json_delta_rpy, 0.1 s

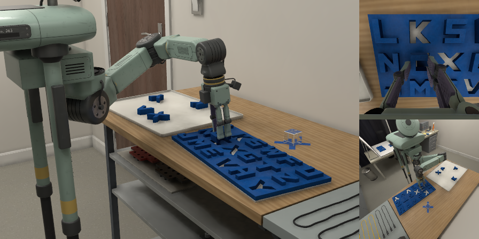R 569 -223 55, 13 -1 -99, -11 -99 0, 38. Base. Camera -225 -1324 517, 49 82 -30, 86 -52 -2

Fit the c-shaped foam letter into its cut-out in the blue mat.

{"arm": {"position": {"x": 0.1, "y": -0.7, "z": -1.1}}}
